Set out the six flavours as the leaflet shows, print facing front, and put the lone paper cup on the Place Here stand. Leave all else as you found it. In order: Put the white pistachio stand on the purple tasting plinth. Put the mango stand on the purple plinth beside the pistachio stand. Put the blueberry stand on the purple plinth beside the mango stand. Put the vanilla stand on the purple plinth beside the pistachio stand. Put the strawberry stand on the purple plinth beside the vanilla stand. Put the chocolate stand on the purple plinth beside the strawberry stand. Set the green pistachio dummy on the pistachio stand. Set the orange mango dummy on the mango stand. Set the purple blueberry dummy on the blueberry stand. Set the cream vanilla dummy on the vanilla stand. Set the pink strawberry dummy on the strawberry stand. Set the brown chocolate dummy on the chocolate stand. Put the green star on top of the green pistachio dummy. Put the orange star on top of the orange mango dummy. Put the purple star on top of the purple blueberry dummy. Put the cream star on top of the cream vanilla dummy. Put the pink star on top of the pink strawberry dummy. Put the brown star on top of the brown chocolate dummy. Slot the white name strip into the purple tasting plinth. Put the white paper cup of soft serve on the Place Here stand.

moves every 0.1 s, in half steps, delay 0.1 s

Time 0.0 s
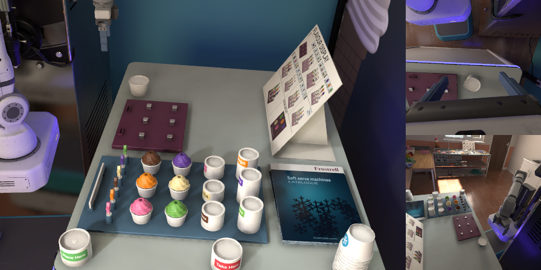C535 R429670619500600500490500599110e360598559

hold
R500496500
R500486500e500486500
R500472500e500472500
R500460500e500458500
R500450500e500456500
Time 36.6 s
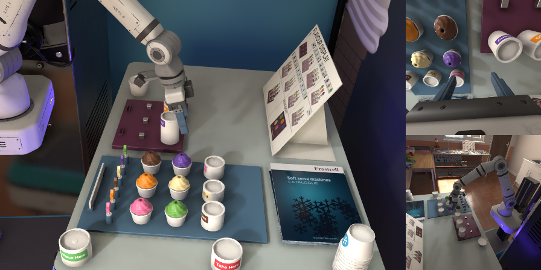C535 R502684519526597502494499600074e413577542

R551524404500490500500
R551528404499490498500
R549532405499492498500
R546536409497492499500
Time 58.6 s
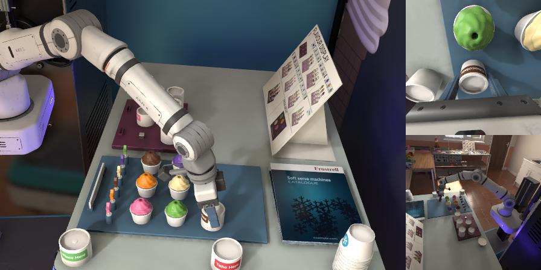C535 R520707459526597502494500600056e434615508

hold
hold
R498500501500500500490
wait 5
R500490500
R498476501
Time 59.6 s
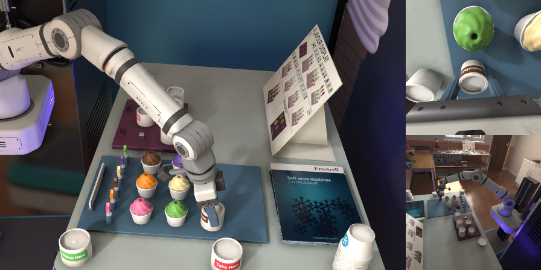C535 R519707460526597502494500600055e434615508

R496456509
R486442521
R472436545
R458438566500502500500
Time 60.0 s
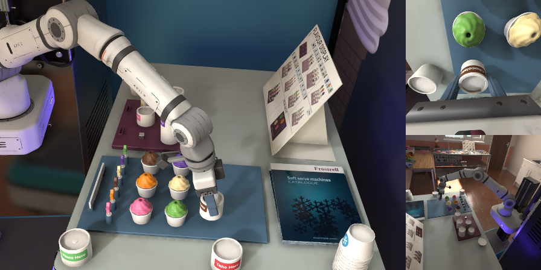C535 R517697464526596502494500600055e430606512

R448450585
R443462592501504502500
R439476594
R439484597501504502500
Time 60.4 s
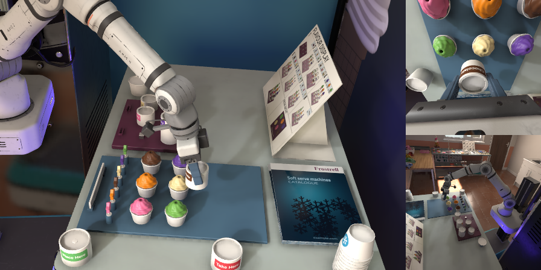C535 R506689482526596501496500600055e421588524

R439492597
R439496597501502502500
R439500597501502502500
R439504597500504500500
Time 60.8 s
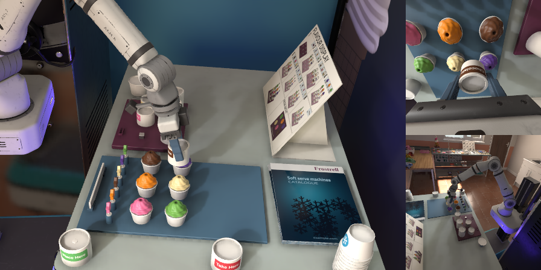C535 R494688501526597500498500600055e411577535

R439506597500504500500
R439510597
R440514596501502502500
R440518596501504502500
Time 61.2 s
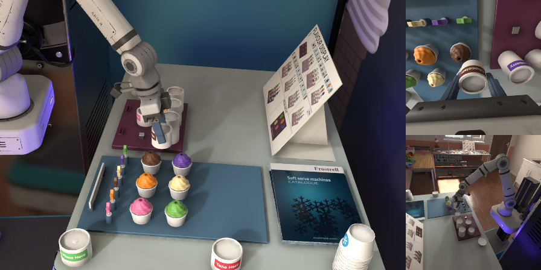C535 R482690521526597499501500600055e402570545

R441520593
R442524590500502500500
R451528577500502500500
R461528562
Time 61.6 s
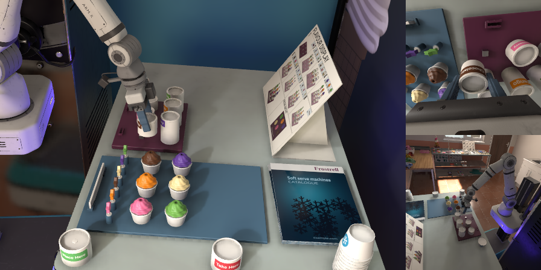C535 R470695539526597498503501600055e397567552

R477526537503502501500
R487520518
R496512505
hold
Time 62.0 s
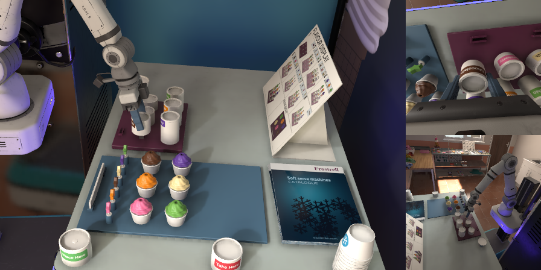C535 R467699544526597499504500600055e398568553

hold
hold
R500502500
R503506501
R503508501
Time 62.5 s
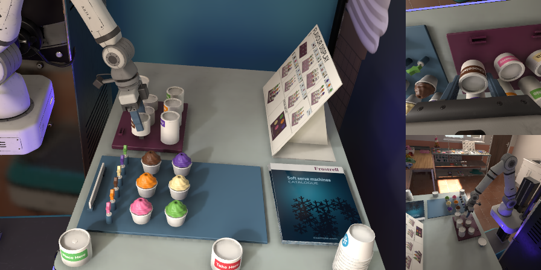C535 R467700544526597499504500600055e399568553

R504510500
R502510499
R500510500
R500508500
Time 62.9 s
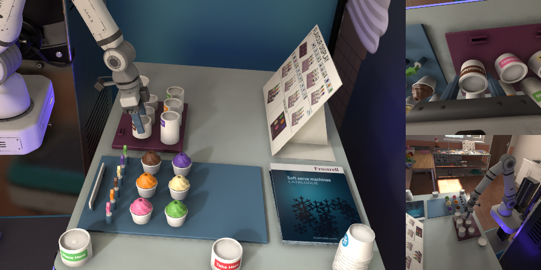C535 R468702544526597499504500600055e401569553

R500508500
R500510500
R500510500
R500510500
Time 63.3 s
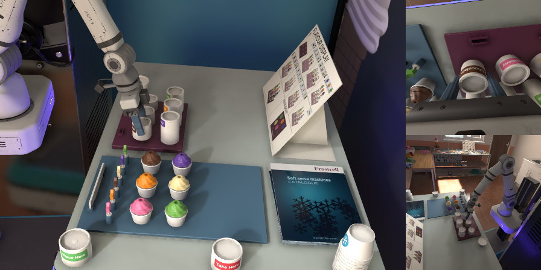C535 R468704544526597499504500600055e403570553

R500508500
R500508500
hold
hold
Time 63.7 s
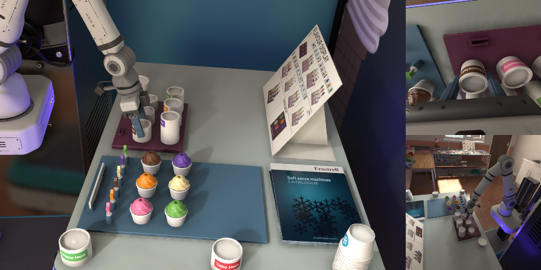C535 R468705544526597499504500600055e404570553

R500500500
hold
hold
hold
R500500500500500500512
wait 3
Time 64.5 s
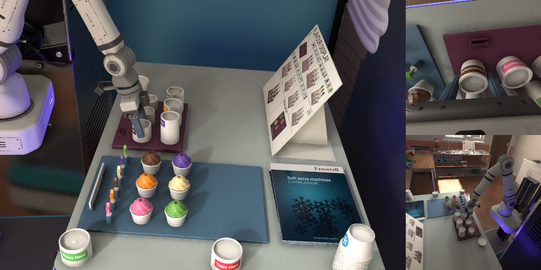C535 R468705544526597499504500600067e404570553

R500496500
R500488500
R499474498
R500454496
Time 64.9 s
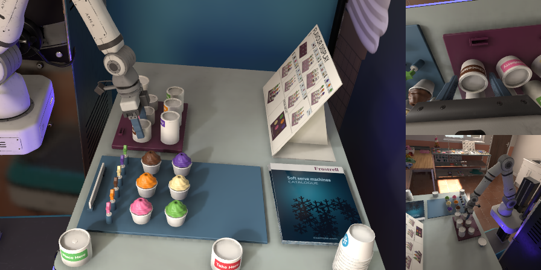C535 R468704544526597499504500600067e401569553

R507442483
R516440457
R525450429500500500507
R532464408
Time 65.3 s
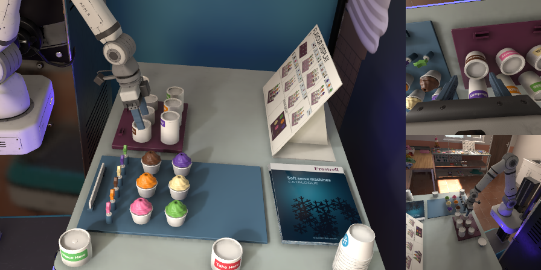C535 R470693539526597499504500600067e394566551

R537474396
R539482390
R539488388
R539494388
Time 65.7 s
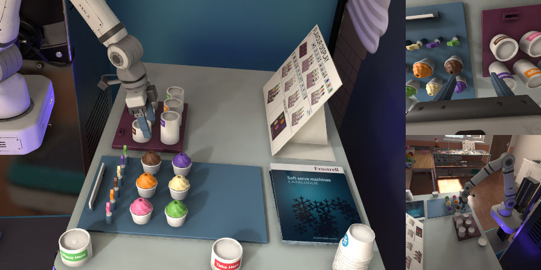C535 R477688518526597500503499600074e399569543

R539496388
R539500390
R539502390
R539506390
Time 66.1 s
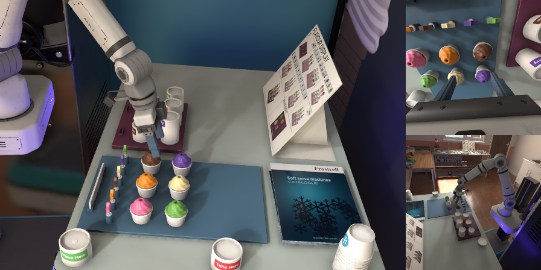C535 R484687495526597500503499600074e407576532

R538508389
R537514391
R536516399
R532522412
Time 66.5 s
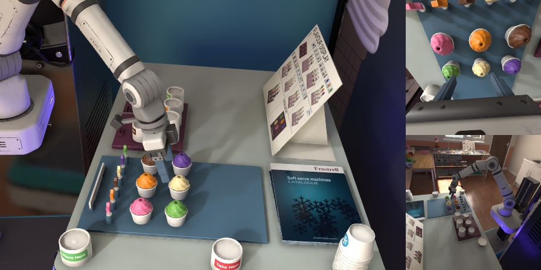C535 R492689473525597500504499600074e414586519

R523522433
R514522458
R507516480
R503508494
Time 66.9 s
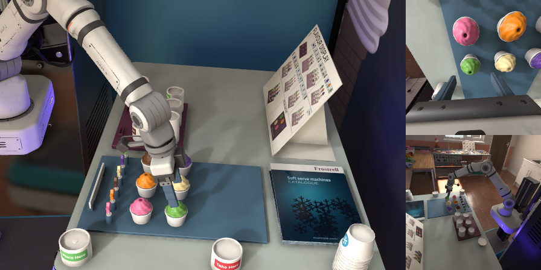C535 R496694461525597500504499600074e418593513

hold
hold
R500508500
R500518500
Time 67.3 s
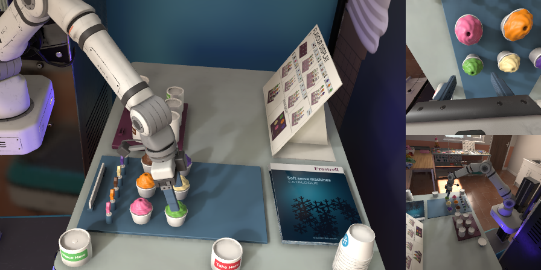C535 R497695460526597499504500600074e419593512

R500534500
R500546500
R501550502
R500544500
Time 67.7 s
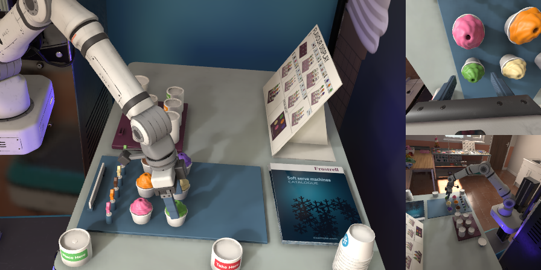C535 R497703460526597499504500600074e421597511

R500530500
R500520500
R500510500
R500504500
